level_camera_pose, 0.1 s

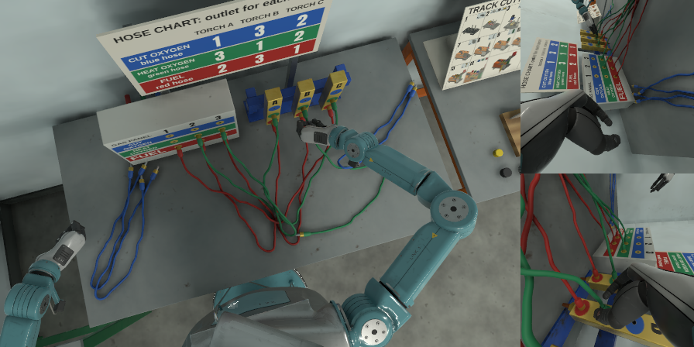R 152 1132 376, -7 71 70, -100 -1 -9, 11, tips 15 28 124, 15 65 126, 7 44 74. L -493 1018 42, -45 77 46, -71 0 -70, 10, tips 15 -29 124, 15 -64 126, 7 -43 74. Base. Camera 1274, 0 98 19, 100 0 0
R538783344493571570400499491011t500500500i500500500m500500500 L377755261455577546429500430010t500500500i500500500m500500500 B500500500

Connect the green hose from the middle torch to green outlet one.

R538782343492571570400499491011i499500499 L377755260455577546429500430010
